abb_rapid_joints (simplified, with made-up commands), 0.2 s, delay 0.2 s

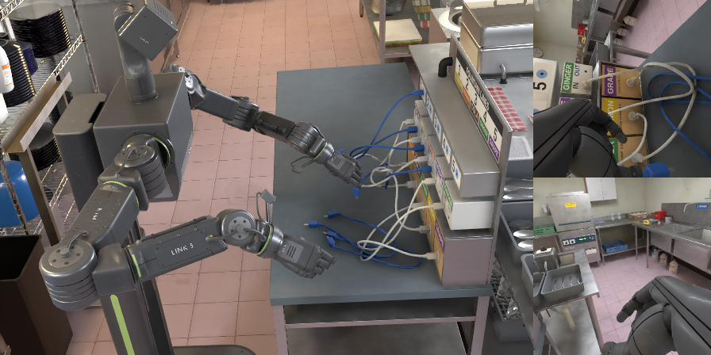R joints 94 106 -94 134 58 -42 97, 447 -364 360, 45 54 -71, 77 -64 0, 15, tips 12 20 105, 13 59 106, 5 36 62, -8 33 55, -18 32 50. L joints 34 42 -51 113 17 -64 1, 544 159 170, 43 36 -83, -68 73 -3, 17, tips 12 -19 104, 13 -60 105, 6 -36 62, -9 -34 55, -18 -33 50. Torso joints 813. Base. Camera 439 -1301 1178, -8 83 -55, 100 3 -9
T_ROB_R: MoveAbsJ [93.8,106.0,-94.3,133.7,57.8,-41.5,97.5], v10, fine, tool0;
T_ROB_R: g_MoveTo 15.1;
T_ROB_R: Set_thumb [12.3,19.7,104.6];
T_ROB_R: Set_index [12.7,58.7,105.6];
T_ROB_R: Set_middle [5.5,36.1,61.7];
T_ROB_R: Set_ring [-8.4,33.5,55.2];
T_ROB_R: Set_little [-17.6,32.3,50.1];
T_ROB_L: MoveAbsJ [33.8,41.5,-51.4,113.4,16.7,-63.6,1.3], v10, fine, tool0;
T_ROB_L: g_MoveTo 17.2;
T_ROB_L: Set_thumb [12.4,-18.5,104.1];
T_ROB_L: Set_index [13.0,-60.2,105.1];
T_ROB_L: Set_middle [5.5,-36.5,62.3];
T_ROB_L: Set_ring [-8.5,-33.7,55.1];
T_ROB_L: Set_little [-17.8,-33.0,50.2];
Set_torso [812.7];
Set_base [0.0,0.0,0.0];

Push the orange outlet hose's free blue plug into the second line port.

T_ROB_R: g_MoveTo 14.9;
T_ROB_R: Set_thumb [12.5,20.2,104.8];
T_ROB_R: Set_index [12.7,58.2,105.5];
T_ROB_R: Set_middle [5.4,36.4,62.3];
T_ROB_R: Set_little [-17.5,32.3,50.2];
T_ROB_L: MoveAbsJ [34.6,41.7,-52.4,113.2,17.8,-63.5,-1.1], v20, fine, tool0;
T_ROB_L: g_MoveTo 17.4;
T_ROB_L: Set_thumb [12.5,-18.3,104.1];
T_ROB_L: Set_index [13.0,-59.8,105.0];
T_ROB_L: Set_middle [5.5,-36.5,62.4];
T_ROB_L: Set_ring [-8.5,-34.1,55.0];
T_ROB_L: Set_little [-17.7,-32.5,49.6];
